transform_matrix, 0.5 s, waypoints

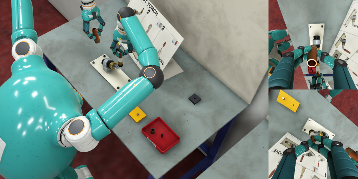R 452 82 1021, -7 7 -99, -64 76 10, 0, tips 0 -9 144, 12 10 146, -12 0 144. L 414 243 1027, 0 -26 -97, 100 0 0, 13, tips 0 16 145, 12 -12 146, -12 -16 146. Base. Camera -132 -826 2233, 35 47 -81, 82 -57 2
right matrix: -0.766 -0.639 -0.074 0.452 -0.643 0.762 0.073 0.082 0.010 0.103 -0.995 1.021; gripper: 0.000; thumb: 0.000 -0.009 0.144; index: 0.012 0.010 0.146; middle: -0.012 0.000 0.144
left matrix: 0.000 1.000 0.000 0.414 0.966 0.000 -0.257 0.243 -0.257 0.000 -0.966 1.027; gripper: 0.013; thumb: 0.000 0.016 0.145; index: 0.012 -0.012 0.146; middle: -0.012 -0.016 0.146
base: 0.000 0.000 0.000

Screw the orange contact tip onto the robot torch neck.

right matrix: -0.952 -0.304 -0.041 0.453 -0.307 0.947 0.092 0.080 0.011 0.100 -0.995 1.021; thumb: 0.000 -0.002 0.141; index: 0.012 0.001 0.142; middle: -0.012 -0.002 0.143
left matrix: 0.000 1.000 0.000 0.414 0.966 0.000 -0.257 0.243 -0.257 0.000 -0.966 1.028; gripper: 0.000; thumb: 0.000 -0.013 0.129; index: 0.012 0.009 0.136; middle: -0.012 0.015 0.129
